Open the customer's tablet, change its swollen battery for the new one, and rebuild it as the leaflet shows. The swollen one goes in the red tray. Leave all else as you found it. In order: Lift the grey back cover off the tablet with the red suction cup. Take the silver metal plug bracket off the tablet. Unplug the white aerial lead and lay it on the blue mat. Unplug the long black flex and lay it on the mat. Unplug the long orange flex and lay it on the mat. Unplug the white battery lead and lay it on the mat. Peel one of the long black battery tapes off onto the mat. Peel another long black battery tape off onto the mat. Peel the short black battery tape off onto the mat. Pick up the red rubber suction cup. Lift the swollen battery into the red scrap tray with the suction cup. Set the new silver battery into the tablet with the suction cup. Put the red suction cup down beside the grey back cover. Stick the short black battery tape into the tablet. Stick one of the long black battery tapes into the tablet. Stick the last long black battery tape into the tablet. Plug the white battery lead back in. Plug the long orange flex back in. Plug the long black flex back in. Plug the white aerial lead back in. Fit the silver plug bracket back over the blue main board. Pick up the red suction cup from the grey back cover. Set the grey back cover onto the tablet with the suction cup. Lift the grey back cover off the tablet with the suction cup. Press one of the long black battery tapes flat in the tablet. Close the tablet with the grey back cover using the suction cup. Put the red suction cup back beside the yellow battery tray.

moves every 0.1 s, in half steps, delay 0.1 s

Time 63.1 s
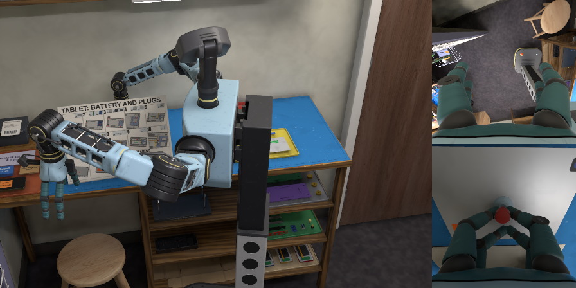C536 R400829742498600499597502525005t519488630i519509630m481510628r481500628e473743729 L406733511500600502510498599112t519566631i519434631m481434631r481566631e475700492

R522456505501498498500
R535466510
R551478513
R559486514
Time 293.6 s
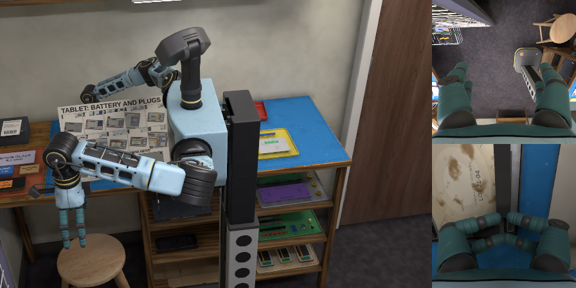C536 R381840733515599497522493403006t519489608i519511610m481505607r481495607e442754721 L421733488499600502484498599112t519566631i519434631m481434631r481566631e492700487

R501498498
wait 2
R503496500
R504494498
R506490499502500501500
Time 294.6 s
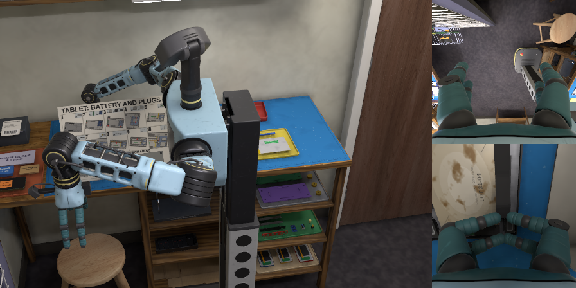C536 R382838733514599498523495403006t519489609i519511610m481505607r481495607e444751723 L421733488500600502484498599112t519566631i519434631m481434631r481566631e492700487

R507484500503500502500
R507484500503500502500
R507484500503500502500
R507486500503500502500
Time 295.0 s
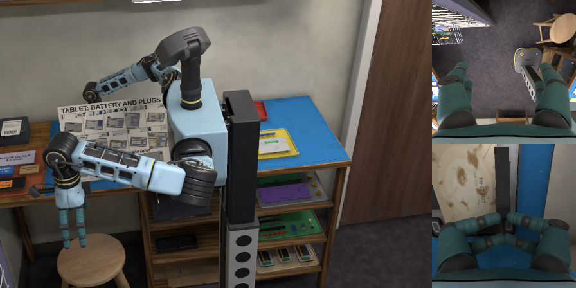C536 R383836733513599500523497403006t519488609i519511610m481505607r481495607e446749724 L421733488500600502484498599112t519566631i519434631m481434631r481566631e492700487

R507486500503500502500
R509486502503500502500
R509484502503498502500
R510484500503498502500
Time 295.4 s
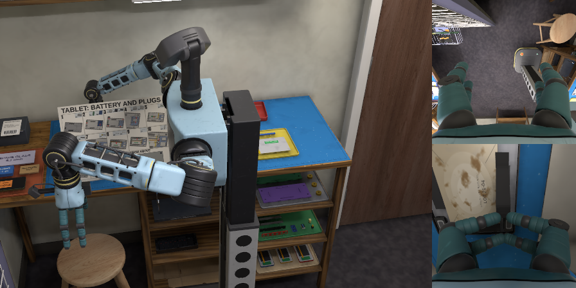C536 R384833733511599502523499403006t519488609i519511609m481505607r481495607e448747726 L421733488500600502484498599112t519566631i519434631m481434631r481566631e492700487

R510486500502500504500
R510486500
R510486503
R512486501
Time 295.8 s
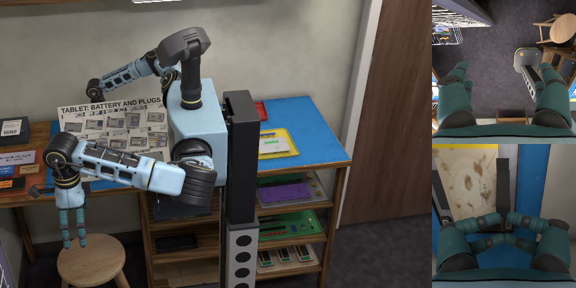C536 R386831734509600503523500403006t519488609i519511609m481505607r481495607e450744727 L421733488500600502484498599112t519566631i519434631m481434631r481566631e492700487

R510486503502500501500
R512486501
R512486501500500503500
R510486503
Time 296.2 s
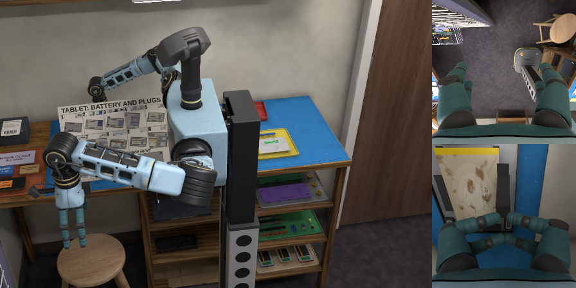C536 R387829734509600503523501403006t519488609i519511609m481505607r481495607e452742727 L421733488500600502484498599112t519566631i519434631m481434631r481566631e492700487

R510486503
R510488503
R510488503499500502500
R510486503
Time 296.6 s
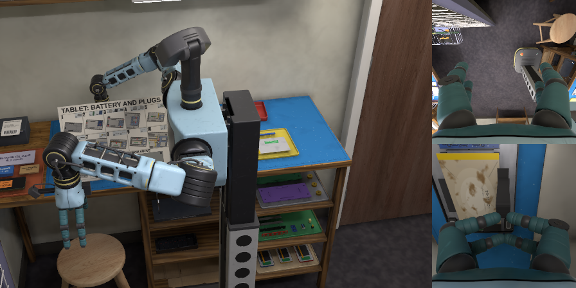C536 R389827734507600503523501403006t519488609i519511609m481505607r481495607e453740728 L421733488499600502484498599112t519566631i519434631m481434631r481566631e492700487

R512486501
R513486503
R513488503500498503500
R512488501
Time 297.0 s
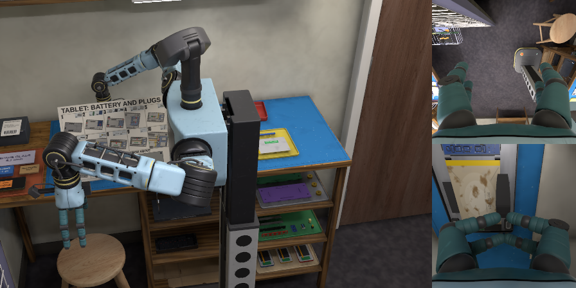C536 R390825735507600502523501403006t519488609i519511609m481505607r481495607e455737729 L421733488500600502484498599112t519566631i519434631m481434631r481566631e492700487

R510488503
R512488501499500502500
R512488501
R512488501
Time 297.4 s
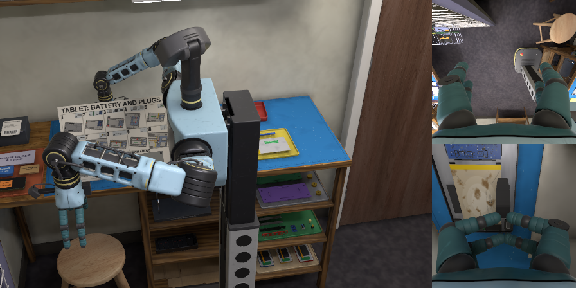C536 R391824735505600502524501403006t519488609i519511609m481505607r481495607e457735729 L421733488500600502484498599112t519566631i519434631m481434631r481566631e492700487

R512488501499500502500
R512488501
R512486504
R510488503500500503500
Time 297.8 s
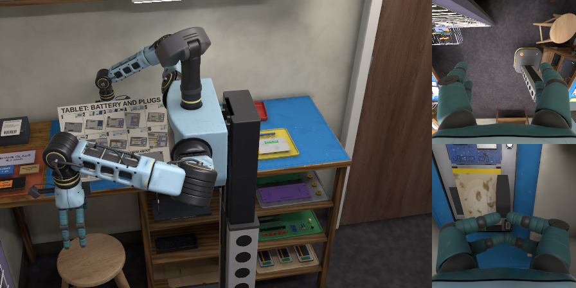C536 R393822736505600502523501403006t519488609i519511609m481505607r481495607e459733729 L421733488500600502484498599112t519566631i519434631m481434631r481566631e492700487

R512488501
R513488503
R513486503499500502500
R510488503
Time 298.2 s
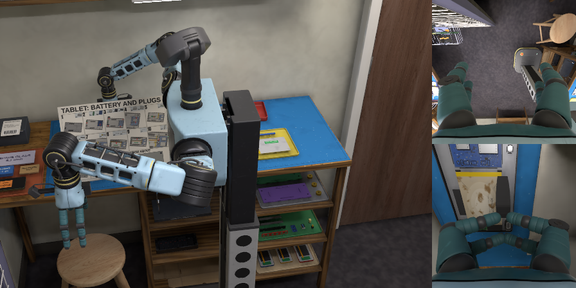C536 R395820736504600502523501403006t519488609i519511609m481505607r481495607e461730729 L421733488500600502484498599112t519566631i519434631m481434631r481566631e492700487

R509488502
R507492500
hold
hold
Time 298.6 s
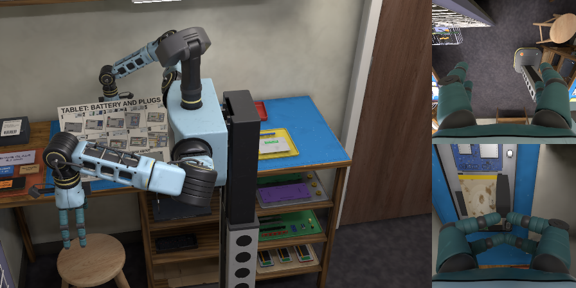C536 R396819736503600502524501403006t519488609i519511609m481505607r481495607e462729729 L421733488499600502484498599112t519566631i519434631m481434631r481566631e492700487

hold
hold
R510498503
R518498506
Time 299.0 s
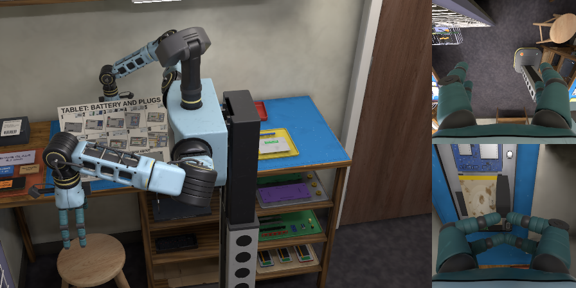C536 R396818736503600502523501403006t519488609i519511609m481505607r481495607e462729729 L421733488500600502484498599112t519566631i519434631m481434631r481566631e492700487

R526500509500500503500
R530500510
R533500513
R536498512
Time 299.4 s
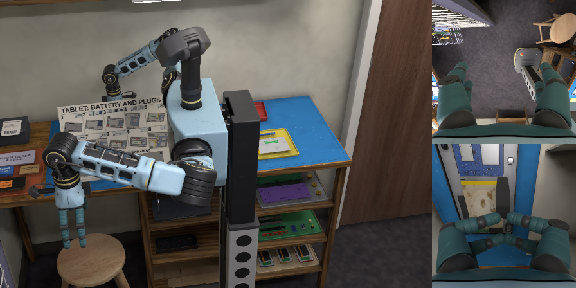C536 R400819738502600502523501403006t519488609i519511609m481505607r481495607e465725729 L421733488499600502484498599112t519566631i519434631m481434631r481566631e492700487

R536498512
R536500512
R536500512
R536500512
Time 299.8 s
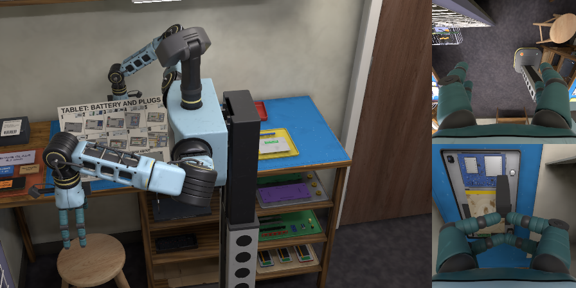C536 R405819740502600502524501403006t519489609i519511609m481505607r481495607e468722729 L421733488500600502484498599112t519566631i519434631m481434631r481566631e492700487

R536500512
R534500511499500502500
R534500511
R535500514
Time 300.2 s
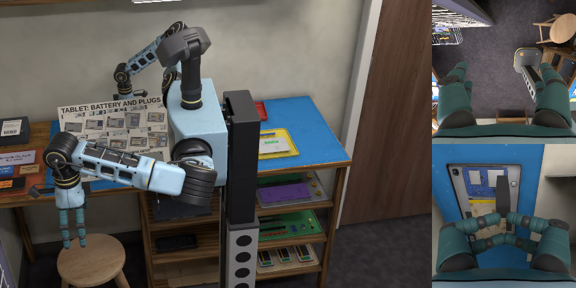C536 R411819742501600501523501403006t519489609i519511609m481505607r481495607e471719728 L421733488500600502484498599112t519566631i519434631m481434631r481566631e492700487

R535500514502500501500
R536500512
R536500512
R537500514
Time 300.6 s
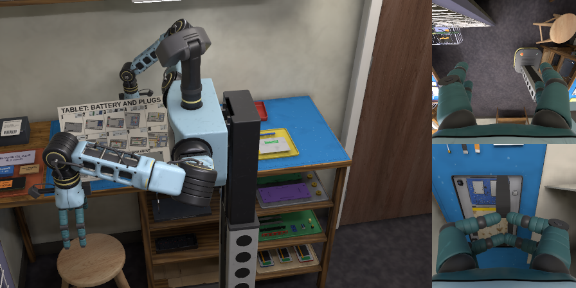C536 R416819744501600502523502403006t519489608i519511609m481505607r481495607e474716727 L421733488500600502484498599112t519566631i519434631m481434631r481566631e492700487

R537500514
R536500512499500502500e524492495
R536500512
R535500514
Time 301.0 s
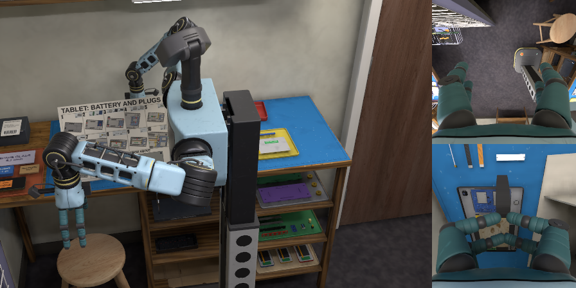C536 R422819747500600502523502403006t519489608i519511609m481505607r481495607e477714726 L421733488500600502484498599112t519566631i519434631m481434631r481566631e492700487

R537500514
R536500512
R536500512
R536500512502502501500
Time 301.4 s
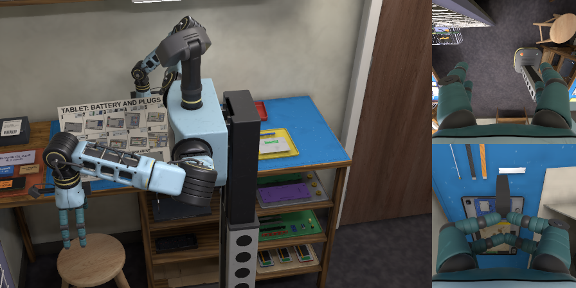C536 R427819749500600502523502403006t519489608i519511609m481505607r481495607e480712725 L421733488500600502484498599112t519566631i519434631m481434631r481566631e492700487

R536502512
R537502511
R536502510499500502500
R536502510
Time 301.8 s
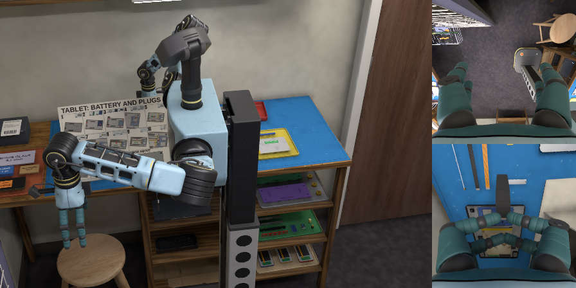C536 R433820751499600502523502403006t519489608i519511609m481505607r481495607e483711724 L421733488499600502484498599112t519566631i519434631m481434631r481566631e492700487

R536502510
R538504509
R537504508500500503500
R537504508
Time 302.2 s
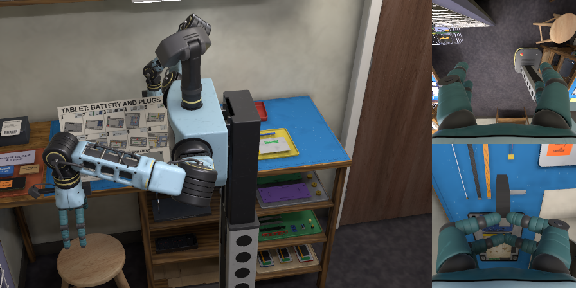C536 R439821752498600501523502403006t519489608i519511609m481505607r481495607e485710723 L421733488499600502484498599112t519566631i519434631m481434631r481566631e492700487

R537504508
R537504508
R537504508
R537504508e524504495
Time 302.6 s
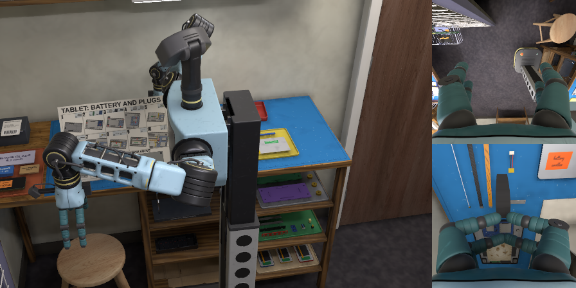C536 R445821754497600502523502403006t519489608i519511609m481505607r481495607e488709722 L421733488499600502484498599112t519566631i519434631m481434631r481566631e492700487

R536504510499500502500e525504494
R537504511e525504494
R537504511
R537506508
